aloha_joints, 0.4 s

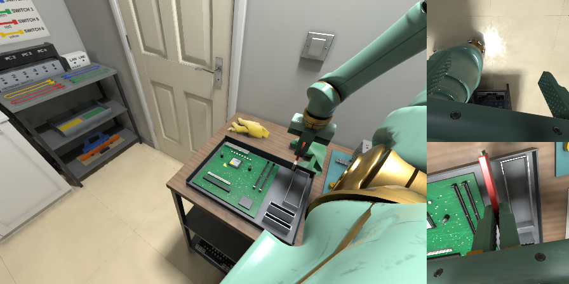R joints 7 132 -55 122 -69 35 59, 227 -537 147, 0 0 -100, -97 -24 0, 6. L joints 53 127 -63 127 127 -80 -64, 222 519 218, 1 0 -100, 100 0 1, 110. Torso joints 345. Base. Head -43 43. Camera 124 -57 566, 53 -50 -68, -68 -73 0
[0.924, 2.214, -1.099, 2.218, 2.217, -1.391, -1.110, 1.00, 0.127, 2.306, -0.957, 2.129, -1.209, 0.619, 1.029, 0.05, 0.345, 0.000, 0.000, 0.000, -0.752, 0.749]

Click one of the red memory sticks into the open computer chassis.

[0.924, 2.214, -1.099, 2.217, 2.217, -1.391, -1.110, 1.00, -0.161, 2.305, -0.608, 2.163, -1.310, 0.564, 1.390, 0.00, 0.345, 0.000, 0.000, 0.000, -0.751, 0.749]
